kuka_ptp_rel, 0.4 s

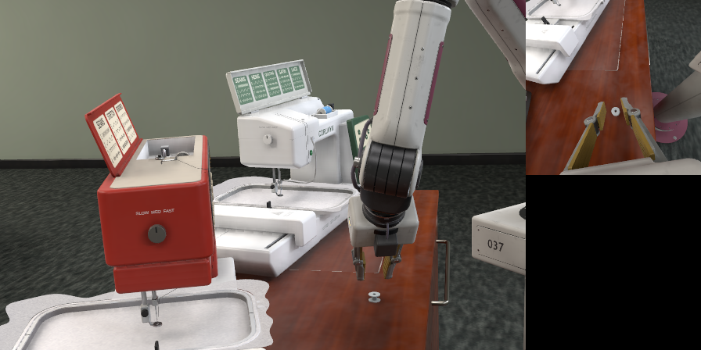R joints -2 38 125 -45 51 -19, 341 -140 61, -32 -56 -77, -87 49 0, 34. Camera 998 704 467, -46 -86 -21, -87 49 -7

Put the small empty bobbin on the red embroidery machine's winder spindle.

PTP_REL {A1 0.01, A2 4.30, A3 -0.76, A4 -2.23, A5 -2.45, A6 3.39}
